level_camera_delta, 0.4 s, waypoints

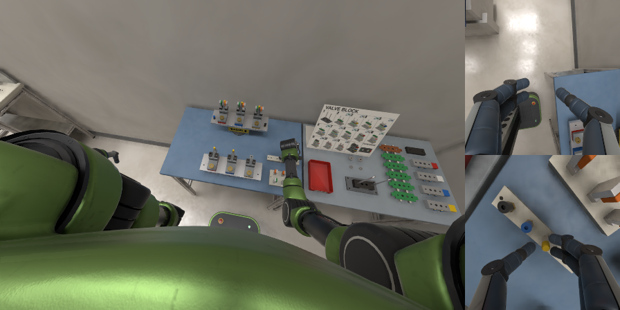R 342 914 429, 0 100 0, -77 0 -64, 21, tips 0 -19 146, 12 18 146, -12 19 146. L -520 625 245, -21 97 16, 37 -7 93, 41, tips 0 30 145, 12 -29 146, -12 -29 147. Base. Camera 962, 0 90 44, 100 0 0

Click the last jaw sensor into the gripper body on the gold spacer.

R500501498500501501485t500509500i500492500m500493500 L500500500500501499501t500500500i500500500m500500500 B500500500
